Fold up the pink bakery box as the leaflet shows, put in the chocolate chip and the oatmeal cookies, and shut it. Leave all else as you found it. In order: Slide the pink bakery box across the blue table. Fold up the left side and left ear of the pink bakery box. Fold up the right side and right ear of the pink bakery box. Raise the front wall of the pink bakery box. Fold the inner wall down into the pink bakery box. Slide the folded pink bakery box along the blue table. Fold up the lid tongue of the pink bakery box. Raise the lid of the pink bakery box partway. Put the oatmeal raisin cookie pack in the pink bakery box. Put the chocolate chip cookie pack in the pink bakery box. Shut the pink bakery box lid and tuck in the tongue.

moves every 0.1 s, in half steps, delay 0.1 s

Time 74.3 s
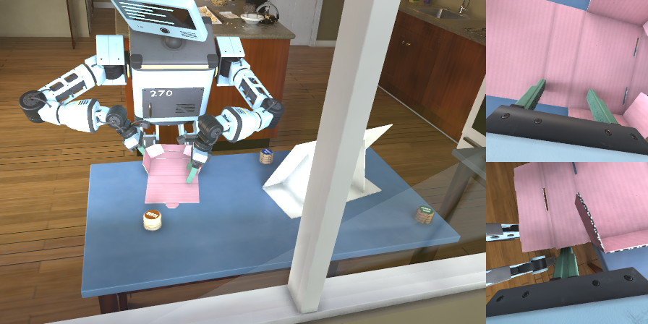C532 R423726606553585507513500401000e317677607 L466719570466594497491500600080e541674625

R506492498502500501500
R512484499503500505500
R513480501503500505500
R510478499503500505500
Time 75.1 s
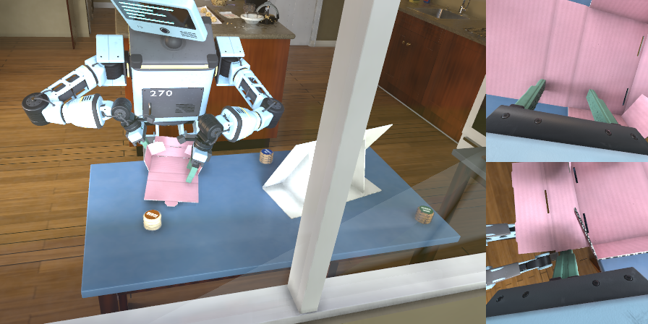C532 R426718607546588511513505401000e323676601 L466718570466594497492500600080e541674625

R509480487492502510500e528486472 L498516501
R509482485490500511500
R512484484490500509500 L499516502
R513486486488502509500
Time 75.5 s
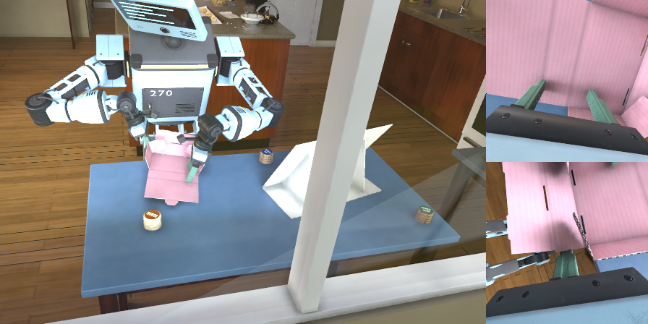C532 R426714606538592506512501401000e328674596 L466718570466594497492501600080e541674625

R515488486488502509500 L499516502
R517490487487502507500
R519490485486502508500 L498514501
R517492487486500508500 L498514501
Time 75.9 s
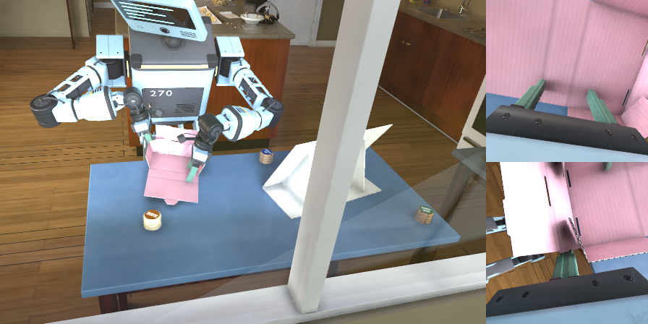C532 R427711604531595498511494401000e335673591 L467718570466594497492500600080e541674625

R517492487487500507500
R516494490488500509500
R514494490488502509500
R516496490487502507500
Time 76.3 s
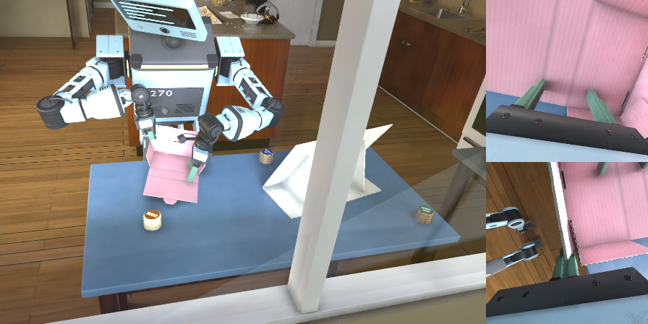C532 R429710603524597490512487402000e343671586 L467718570466594497492500600080e541673625

R519496487487502507500 L496514501
R521498486487502507500
R523500486487502507500
R525504485487502507500 L492514502
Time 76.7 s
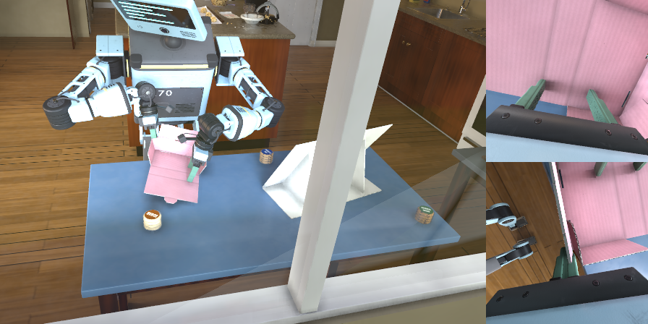C532 R430708603518597483512481403000e350669583 L467717570467594497492500600080e541673625

R525506483487502507500e542486485
R525508485489502507500e540480485 L490514503
R523510486489502507500e540480487 L490514503
R523510484489502507500e539482490
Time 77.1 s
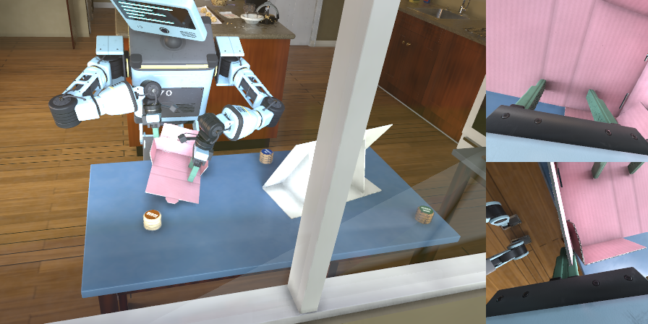C532 R432707602514596476511475404000e357666581 L468717570467594498492500600079e541673624

Re531488494 L490514503
L492514502
hold
hold
R512512489500500500500
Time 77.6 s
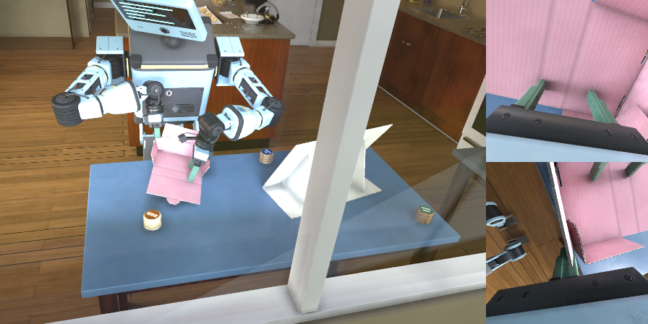C532 R434707602513595473511472405000e359664579 L468717570467594497492500600079e541673625

R510514489501500496500 L490512503
R508514492501500496500
R507512494501500496500
R505512495501500496500
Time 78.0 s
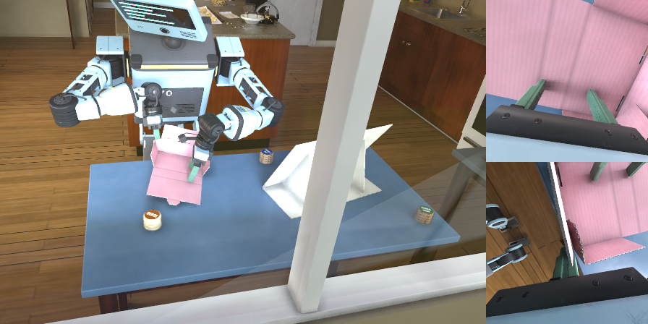C532 R434708601516596475510473404000e357665580 L468717570467594498492500600080e541673624

R502512493501502496500
R502512493501502496500 L494512502
R500512494501500496500
R501512496501500496500
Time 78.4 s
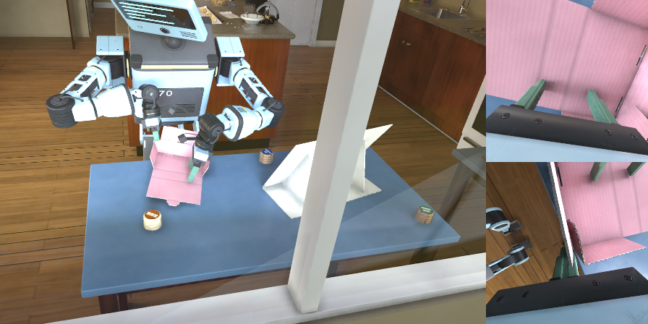C532 R433710601520595477509474404000e353667582 L468717570466594497491500600080e541673625

R499510496501500496500 L494512502
R499510496503500495500
R499510496503502495500 L492512502
R499510496501502496500
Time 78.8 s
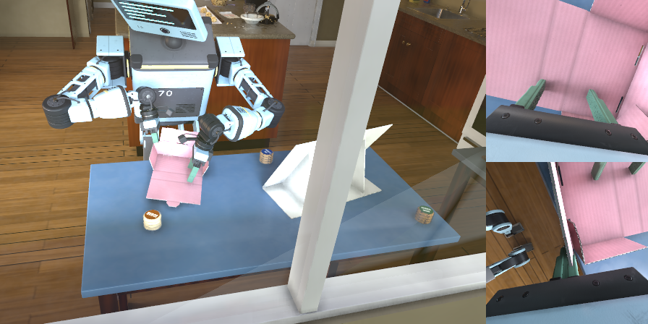C532 R433712602524595479508476403000e349669583 L468718570466594497491500600080e541674625

R498510499501500496500
R498510499503500495500
R499510498502500493500 L492512502
R499510498500500494500
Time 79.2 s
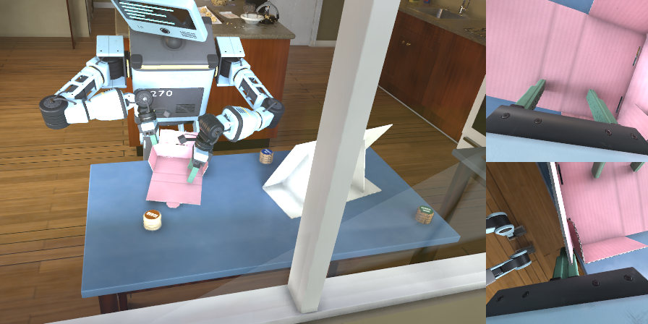C532 R432714602527594480507478403000e345670585 L467718570466594497491500600080e541674625

R498510501503502495500
R498510501503502495500
R498508499503500495500 L494510502
R498506499501500496500 L494512502
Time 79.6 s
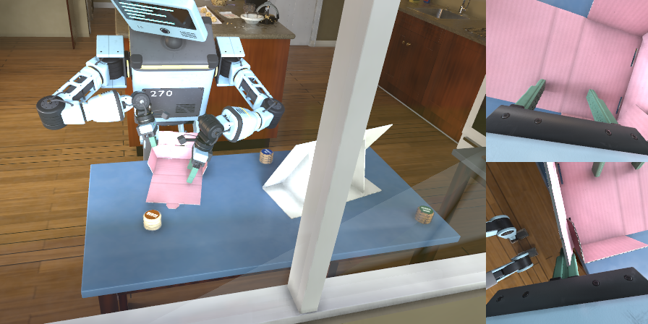C532 R432716602531593481505479402000e342672587 L467719570466594497491500600080e541674625

R500502500
hold
L497512503
R499500498
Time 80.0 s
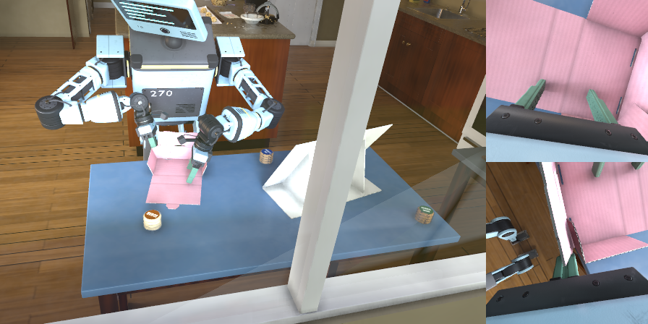C532 R431717602533593482504479402000e340673588 L467719570466594497491500600080e541674625

R494500500501500504500
R487500499502502508500
R485500500503502510500 L497514503
R487500499505502511500
R490498503507502511500
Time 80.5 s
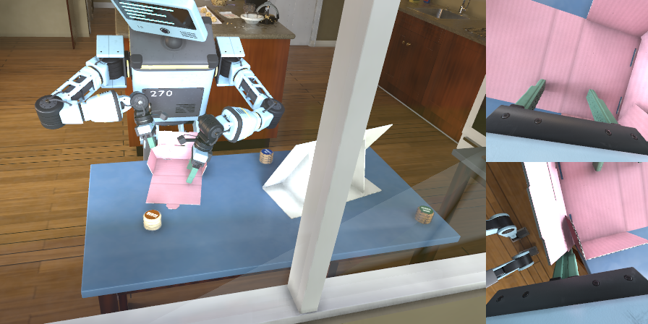C532 R429717602528594483505480402000e340672588 L467719570466594497491500600080e541674625

R492496502507502511500
R493494504509502512500
R493494504509502512500
R495492503507502511500
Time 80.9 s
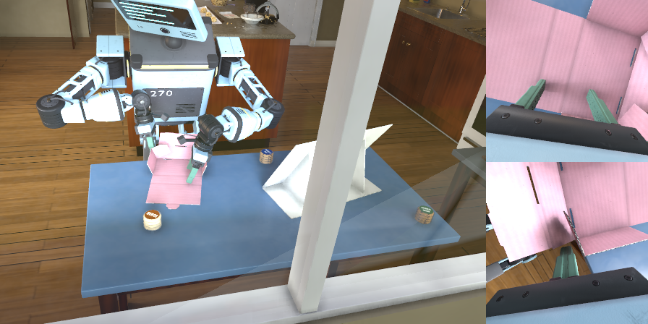C532 R427716603520597488505486401000e343670586 L467719570466594497491500600080e541674625

R495488503507500511500
R498484509505500513500
R501482512501502512500
R502480514499502511500
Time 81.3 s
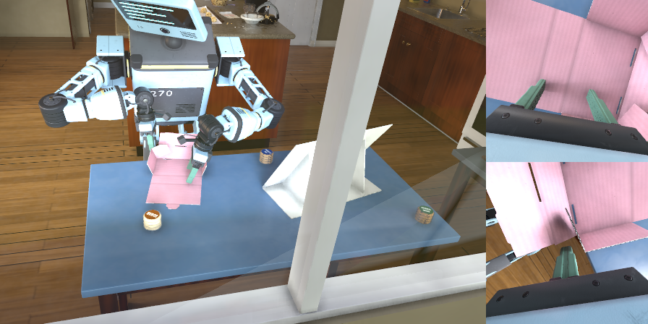C532 R426713604512599492505492400000e347668584 L467719570466594497491500600080e541674625

R497480513499500511500
R498486507
hold
hold
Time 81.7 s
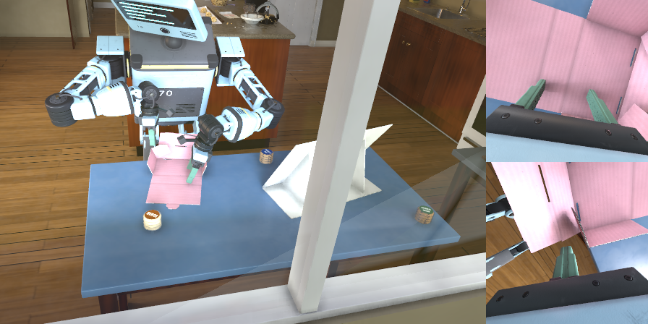C532 R426710607505599491505491401000e353665581 L467719570466594497491500600080e541674625

R500502500
hold
L496514501 B499500500
L497514497 B497500500
L500514492 B495500500
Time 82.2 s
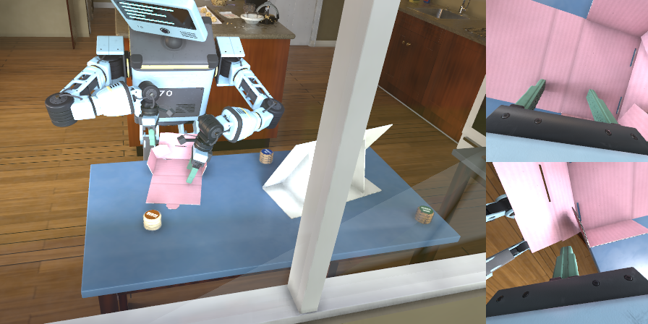C532 R426710607505600492505491401000e353665581 L467719570466594497491500600080e541674625

L501514487 B493500500
L502514483 B490500500
L503514479 B489500500
L504514476 B487500500
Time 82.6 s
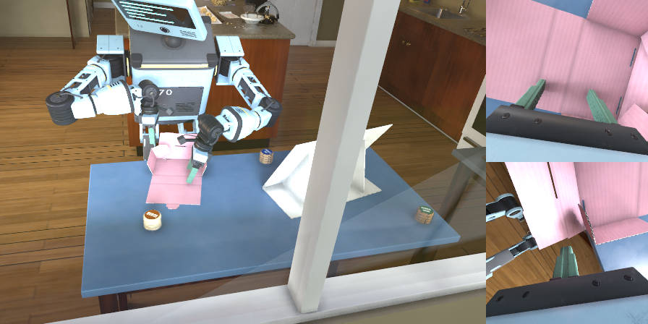C532 R426710610505600492505491401000e352665584 L467719570466594497491500600080e539674627

L504514474 B486500500
L505514472 B485500500
L505514472 B485500500
L504514470 B484500500
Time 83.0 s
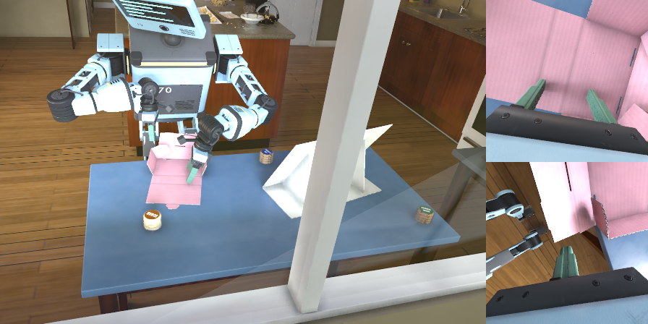C532 R424710616505600491505491401000e351665590 L467719570466594497491500600080e535673630

L506514469 B484500500
L506514469 B484500500
L505514472 B485500500
L505514472 B486500500
